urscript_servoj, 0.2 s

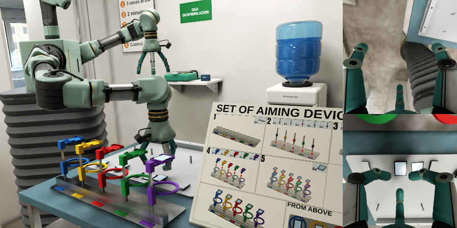R joints 56 69 -61 88 -134 104 54, 456 -499 53, 0 0 -100, -33 94 0, 42, tips 0 -29 133, 25 14 133, -25 14 132. L joints 110 23 -89 102 -109 116 -49, 449 64 307, 0 0 -100, 0 -100 0, 142, tips 0 82 147, 71 -41 147, -71 -41 147. Torso joints 426. Base. Camera 455 -1375 407, 4 98 -21, 100 -6 -6
servoj([0.9817, 1.2011, -1.0727, 1.5340, -2.3413, 1.8184, 0.9501]) # right
rq_move(180) # right
set_thumb([0.000, -0.029, 0.133]) # right
set_index([0.025, 0.014, 0.133]) # right
set_middle([-0.025, 0.014, 0.132]) # right
servoj([1.9262, 0.4031, -1.5575, 1.7770, -1.8971, 2.0269, -0.8561]) # left
rq_move(0) # left
set_thumb([0.000, 0.082, 0.147]) # left
set_index([0.071, -0.041, 0.147]) # left
set_middle([-0.071, -0.041, 0.147]) # left
set_torso([0.426])
set_base([0.000, 0.000, 0.0000])

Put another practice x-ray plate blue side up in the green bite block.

servoj([0.9370, 1.1881, -1.0675, 1.5177, -2.3353, 1.7655, 0.9688]) # right
set_index([0.025, 0.015, 0.133]) # right
set_middle([-0.024, 0.014, 0.132]) # right
set_base([0.000, 0.000, 0.0002])
